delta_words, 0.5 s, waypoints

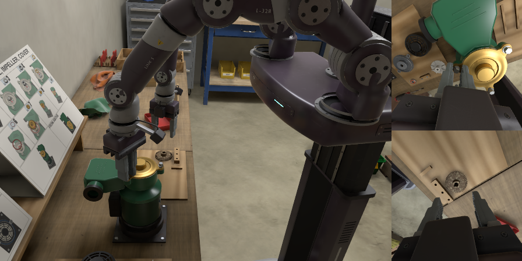R -79 619 1043, 0 100 0, -94 0 35, 60. L -140 514 655, 0 100 0, 54 0 84, 17. Base. Camera 732, 3 50 86, 100 -6 0

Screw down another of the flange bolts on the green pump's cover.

R right 0 L down 1 ccw 66 B500500500
